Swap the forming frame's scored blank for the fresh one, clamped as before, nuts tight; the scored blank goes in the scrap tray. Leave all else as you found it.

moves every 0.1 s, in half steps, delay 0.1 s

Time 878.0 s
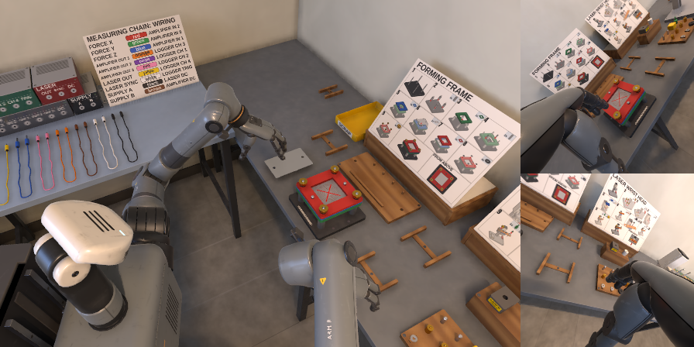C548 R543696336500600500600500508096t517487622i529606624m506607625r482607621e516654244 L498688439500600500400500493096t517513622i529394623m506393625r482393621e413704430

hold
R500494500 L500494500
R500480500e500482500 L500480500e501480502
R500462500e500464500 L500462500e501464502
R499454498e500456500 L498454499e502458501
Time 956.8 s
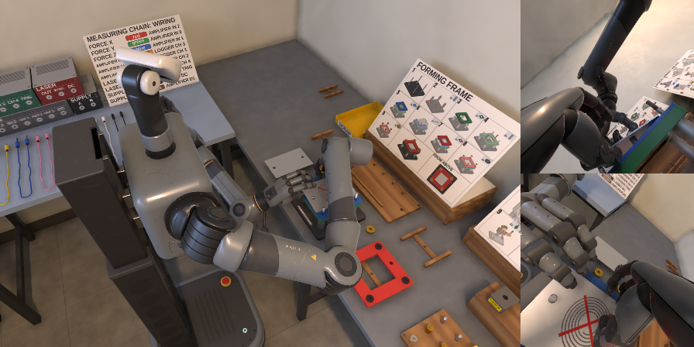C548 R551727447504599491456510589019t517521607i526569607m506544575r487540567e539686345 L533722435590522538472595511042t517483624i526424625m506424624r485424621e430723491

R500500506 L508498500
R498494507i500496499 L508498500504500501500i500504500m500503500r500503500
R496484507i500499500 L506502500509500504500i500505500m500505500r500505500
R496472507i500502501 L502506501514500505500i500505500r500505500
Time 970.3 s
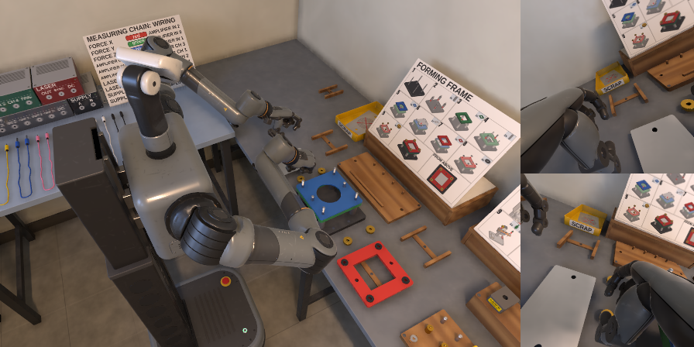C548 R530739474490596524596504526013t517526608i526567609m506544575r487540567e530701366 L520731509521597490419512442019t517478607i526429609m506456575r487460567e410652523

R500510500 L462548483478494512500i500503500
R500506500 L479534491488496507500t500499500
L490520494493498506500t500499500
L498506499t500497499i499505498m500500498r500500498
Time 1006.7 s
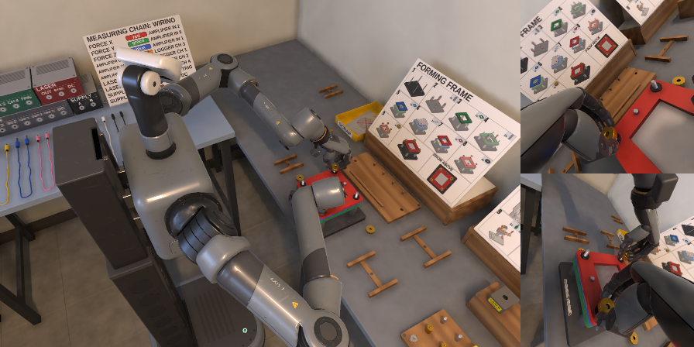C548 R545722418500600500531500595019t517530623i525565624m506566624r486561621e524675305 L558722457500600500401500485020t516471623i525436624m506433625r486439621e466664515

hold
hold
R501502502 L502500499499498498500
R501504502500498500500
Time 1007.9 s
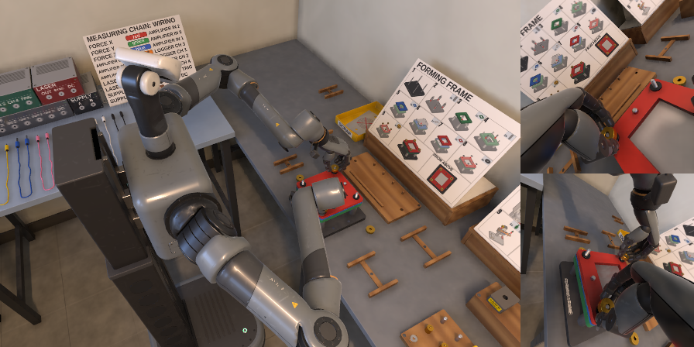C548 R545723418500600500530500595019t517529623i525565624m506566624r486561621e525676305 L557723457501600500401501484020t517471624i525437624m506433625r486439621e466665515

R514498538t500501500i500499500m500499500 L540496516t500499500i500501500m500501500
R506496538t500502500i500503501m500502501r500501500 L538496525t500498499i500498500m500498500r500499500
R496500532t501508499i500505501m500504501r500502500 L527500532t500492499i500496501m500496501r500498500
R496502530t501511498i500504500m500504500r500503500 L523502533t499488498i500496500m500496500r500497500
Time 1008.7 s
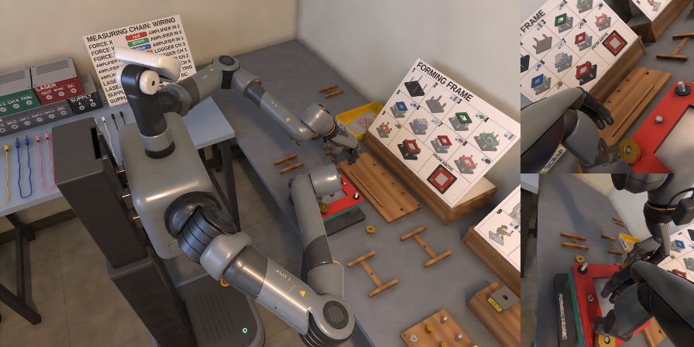C548 R545723429500600500530500595035t519521624i526572624m506573624r485570621e530682314 L567723463501600500401501484035t515479623i526430624m506426625r485431621e468664514

R527500499t497494499 L517496473t501504500r499493500
R526500489t496493500 L505498472t500504501i500498500
R522500482t496492501 L495500474t500505501e511494493
R516502473t496491501 L485502475t500506501e502492499
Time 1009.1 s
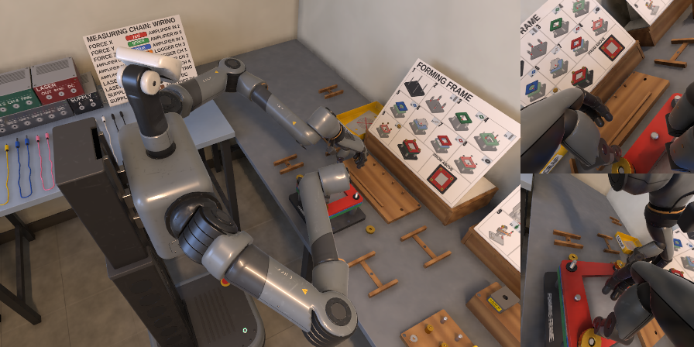C548 R550722429500600500530500595040t518521622i526578624m506578624r485578621e531681316 L570722458501600500401501484041t516480623i526423625m506422625r485422621e472665510

R506504467t497490501 L476502480t501508501e497500503
R490502472t499489501 L471502491
R480500480t501491501 L469502506t500512500
R475498492t502496501 L474502519t498511500
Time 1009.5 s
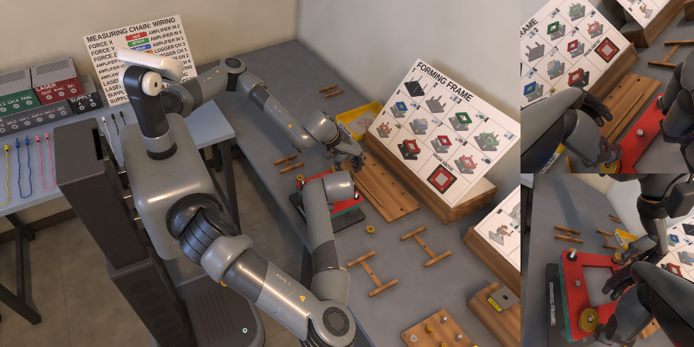C548 R551723423500600500530500595049t513512623i526578624m506578624r485578621e529679311 L566722454501600500401501485042t520480624i526423625m506422625r485421621e472664511

R474498503t503499501 L481502530t496510500
R476500511t503502501 L493502535t494506500
R477500516t503505500 L501502535t493500499
R487500520t503507500 L510502528t494495499
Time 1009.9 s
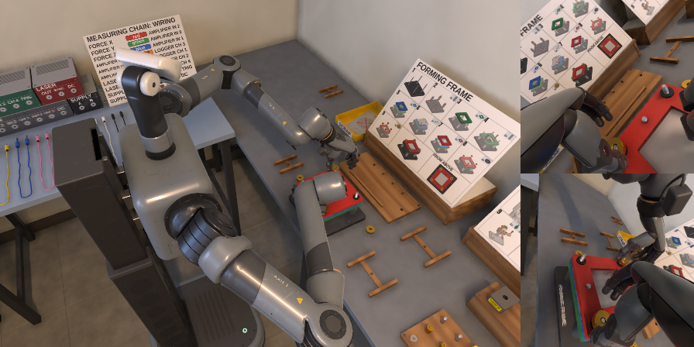C548 R545723423500600500530500595055t515506624i526578624m506578624r485578621e528679310 L563723459501600500401501484056t519495624i526423625m506422625r485421621e468664514

R496500524t503510500 L518500520t496492499
R509500525t502511500 L525500508t499490500
R520500521t500513500 L528502497t501491500
R529500515t498513499 L525502487t503491500
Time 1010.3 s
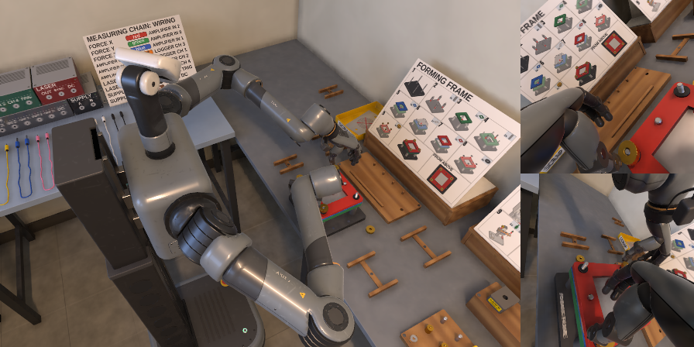C548 R544723428500600500530500595050t521511624i526578624m506578624r485578621e530682314 L567723463501600500401501484051t512489623i526423625m506422625r485421621e468664513

R533502506t496509499 L521500478t504492500
R531502492t494504499 L510500468t505495500
R523500479t497498500 L498500468t506498501
R512500474t498495500 L483500474t503502501
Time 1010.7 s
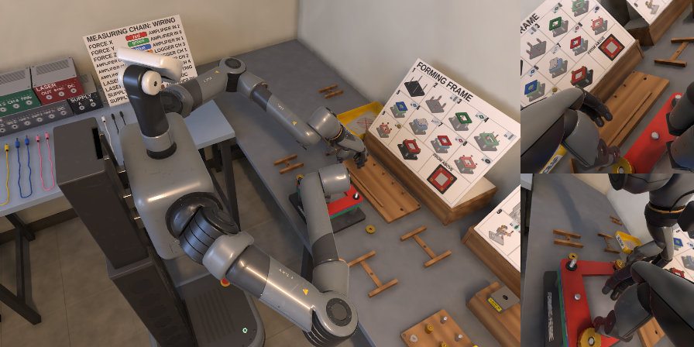C548 R550723429500600500530500595038t517523623i526578624m506578624r485578621e531682316 L570723458501600500401501484041t515480623i526423625m506422625r485421621e472665510

R503500472t499492501 L473500484t501503501
R491502475t500490501 L472500497t500506501e490492509
R482502480t501489501 L475502507t498509501
R475500490t502490500 L477502516t496511501
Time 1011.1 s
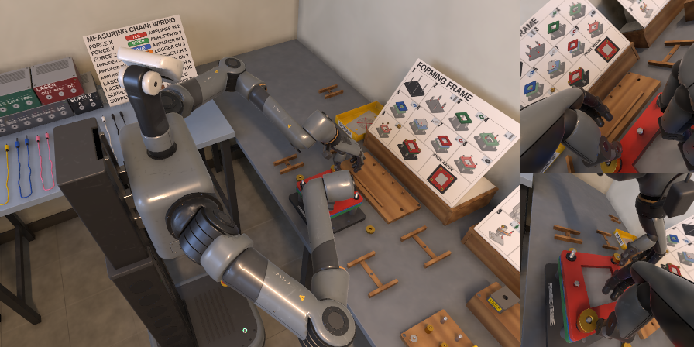C548 R551723423500600500530500595042t514519623i526578624m506578624r485578621e529679311 L566723455501600500401501484038t521477623i526423625m506422625r485421621e472665511

R469498500t503493500 L479502528t495512500
R468498513t504496500 L489502536t493511500
R473500522t505500501 L499502542t491507499
R484500525t504504501 L510502537t490499499
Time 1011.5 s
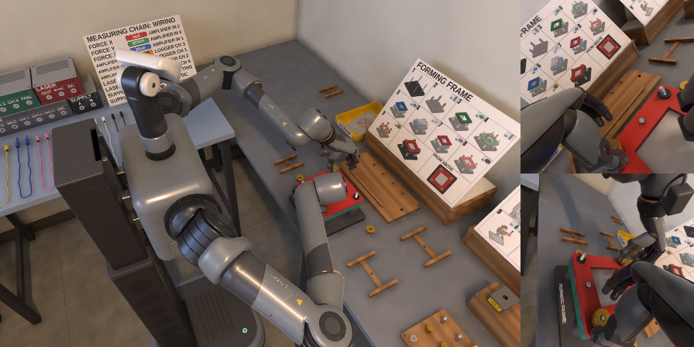C548 R545723423500600500530500595054t515508623i526578624m506578624r485578621e527680310 L563723458501600500401501484055t520493624i526423625m506422625r485421621e468664513

R496500524t503507501 L519502526t494494499
R509500525t501510500 L525502508t497493500
R518500520t499511500 L529500492t501494500
R526500514t497512499 L525500485t504495501
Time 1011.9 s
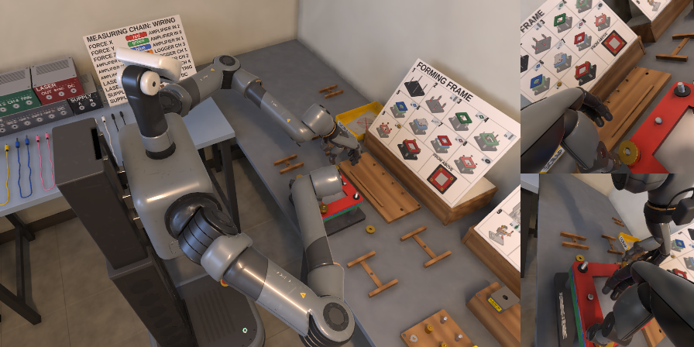C548 R544723428499600500530500595052t522509624i526578624m506578624r485578621e530682314 L567723463501600500401501484050t511489623i526423625m506422625r485421621e468664514

R533502506t495509499 L521500478t507495501
R533502491t493505499 L510502468t508496501
R525502479t494500500 L499502465
R513500472t496497500e492482477 L483500469t507502501
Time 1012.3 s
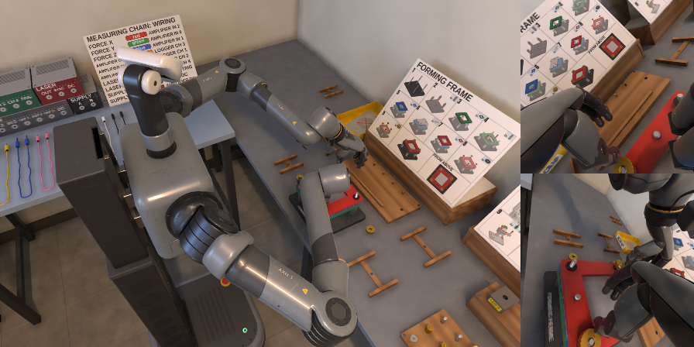C548 R550723429500600500530500595039t518523623i526578624m506578624r485578621e531682316 L570723459501600500401501484042t515480623i526423625m506422625r485421621e472665510

R500498471t498495500 L472500481t504504500
R490500478t499493501 L472500497t501504500
R484500486t501493501 L475500509t499504500
R477500492t502493501 L480500518t496506500
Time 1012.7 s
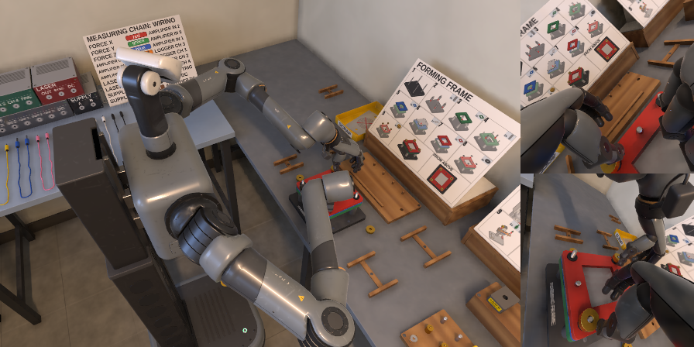C548 R551723423500600500530500595041t513520623i526578624m506578624r485578621e529679311 L566723455501600500401501484042t522481624i526423625m506422625r485421621e472666511

R471500500t504494501 L482500526t495506500e483492513
R468500511t506496500 L490500532t493505500e483488513
R472500520t507499500 L500500537
R481500528t507503500 L510502537t491496499
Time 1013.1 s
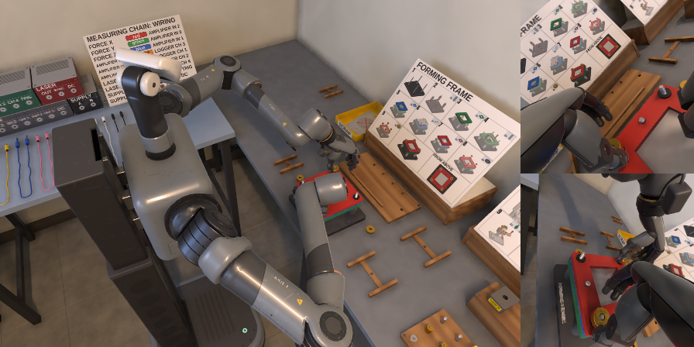C548 R546723423500600500530500595052t514509623i526578624m506578624r485578621e527679310 L563723458501600500401501484054t522492624i526423625m506422625r485421621e468664513

R493500529t505507500 L520502528t493491499
R509500527t502509500 L527500509500500500500t496490499
R520500521t500510500 L531500494t499492500
R524498514t497510500 L527500485t501494500
